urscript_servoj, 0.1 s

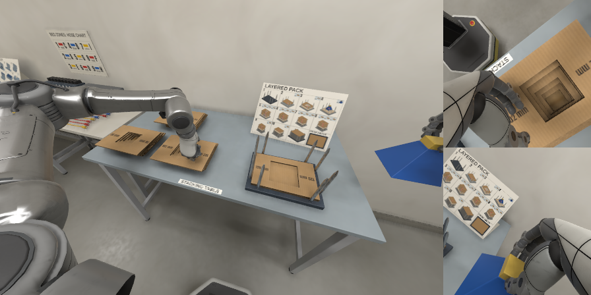R joints 58 107 -45 127 78 -59 52, 567 -452 310, 11 -1 -99, 99 -6 11, 32, tips 14 25 134, 26 73 135, 7 74 135, -11 46 60. L joints 78 72 -76 113 -99 73 57, 587 252 125, 80 -4 -60, 60 -3 80, 38, tips 14 -23 134, 26 -78 136, 7 -78 135, -11 -43 71. Torso joints 696. Base. Head 14 41. Camera 137 20 552, 73 19 -66, 25 -97 0
servoj([1.0067, 1.8637, -0.7924, 2.2136, 1.3608, -1.0304, 0.9049]) # right
rq_move(176) # right
set_thumb([0.014, 0.025, 0.134]) # right
set_index([0.026, 0.073, 0.135]) # right
set_middle([0.007, 0.074, 0.135]) # right
set_ring([-0.011, 0.046, 0.060]) # right
servoj([1.3535, 1.2581, -1.3224, 1.9708, -1.7333, 1.2720, 0.9918]) # left
rq_move(161) # left
set_thumb([0.014, -0.023, 0.134]) # left
set_index([0.026, -0.078, 0.136]) # left
set_middle([0.007, -0.078, 0.135]) # left
set_ring([-0.011, -0.043, 0.071]) # left
set_torso([0.696])
set_base([0.000, 0.000, 0.0000])
set_head([0.2498, 0.7215])

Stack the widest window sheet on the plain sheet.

servoj([1.0088, 1.8630, -0.7908, 2.2135, 1.3621, -1.0346, 0.9043]) # right
rq_move(211) # right
set_thumb([0.017, 0.054, 0.125]) # right
set_index([0.024, 0.060, 0.132]) # right
set_middle([0.006, 0.060, 0.130]) # right
set_ring([-0.011, 0.045, 0.061]) # right
servoj([1.3158, 1.3163, -1.3125, 1.8605, -1.6964, 1.2280, 0.8188]) # left
rq_move(160) # left
set_index([0.025, -0.078, 0.135]) # left
set_head([0.2478, 0.7217])
